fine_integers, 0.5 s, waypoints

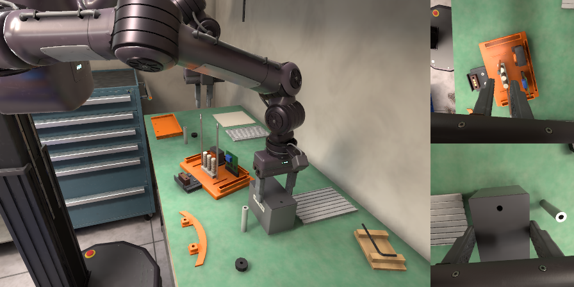R 610 -290 910, 0 0 -100, -99 -15 0, 72. L 466 -33 1072, -2 17 -99, 100 9 0, 21. Base. Camera 373 -787 1329, 15 87 -46, 99 -17 0
60966,-29042,90996,23785,-20477,-19,7170,46570,-3327,107150,-20291,-22250,-1684,2110,0,0,0

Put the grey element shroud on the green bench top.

60915,-28817,90221,23794,-20481,-4,8669,46826,-4285,106498,-20265,-22222,-1714,2110,-6,-2,-2
